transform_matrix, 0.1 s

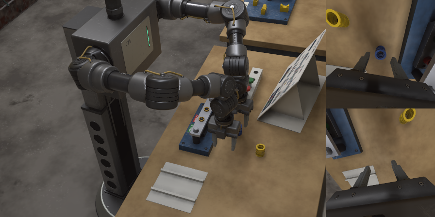R 561 -150 130, 0 1 -100, 100 8 0, 60. L 543 49 70, 0 0 -100, -100 9 0, 60. Base. Camera 967 -1171 1304, -41 63 -66, 88 47 -10
right matrix: -0.078 0.997 0.001 0.561 0.997 0.078 0.008 -0.150 0.008 0.002 -1.000 0.130; gripper: 0.060
left matrix: -0.090 -0.996 0.003 0.543 -0.996 0.090 0.001 0.049 -0.002 -0.003 -1.000 0.070; gripper: 0.060
base: 0.000 0.000 0.000

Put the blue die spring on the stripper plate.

right matrix: -0.078 0.997 0.002 0.561 0.997 0.078 0.007 -0.150 0.007 0.002 -1.000 0.131
left matrix: -0.090 -0.996 0.003 0.543 -0.996 0.090 0.001 0.050 -0.002 -0.003 -1.000 0.064
